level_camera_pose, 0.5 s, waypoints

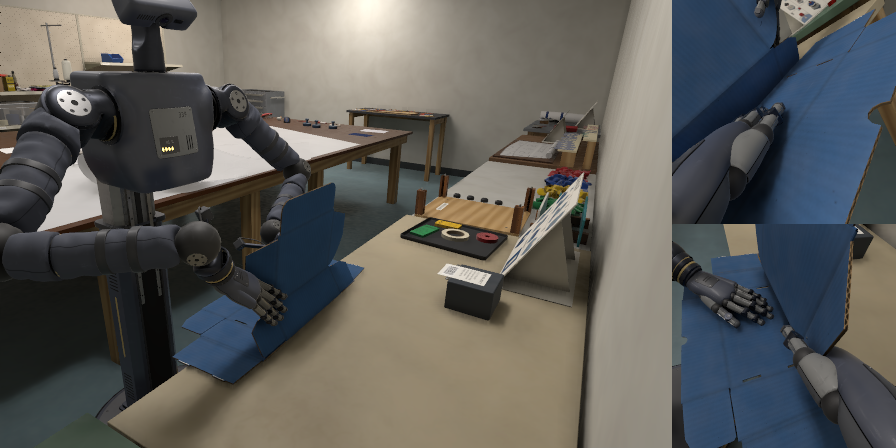R -198 465 775, -37 87 32, 90 24 38, 35, tips 58 103 74, 26 151 86, 4 154 102, -17 142 101, -39 121 88. L -120 593 1001, 10 94 -33, -37 34 86, 30, tips 55 -104 75, 26 -144 97, 1 -154 100, -21 -145 96, -40 -123 85. Base. Camera 1347, 1 34 94, 100 -3 0
R451616444463587532590524538035t500500500i500500500m500500500r500500500l500500500 L470648500510594467463534586030t500500500i500500500m500500500r500500500l500500500 B500500500

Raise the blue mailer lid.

R449622449453587512581537546021t495503500i510490509m500499500r500503496l500501498 L470652499508597476468526591014i504507508m511520519r509511511l500501500
